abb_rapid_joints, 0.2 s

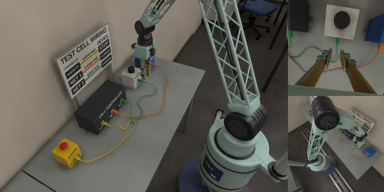R joints 80 28 115 0 37 -20, 143 -656 122, 0 -1 -100, -86 -51 1, 33. Torso joints 5. Base. Camera 704 252 977, -37 -61 -70, -85 53 -2
MoveAbsJ [80.2,27.7,115.0,-0.2,36.7,-20.4], vmax, fine, tool0;
g_MoveTo 33.1;
Set_torso [5.4];
Set_base [0.0,0.0,0.0];

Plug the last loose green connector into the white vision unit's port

MoveAbsJ [81.0,24.6,116.9,-0.4,38.5,-21.0], vmax, fine, tool0;
g_MoveTo 59.8;
Set_base [0.1,0.0,0.0];
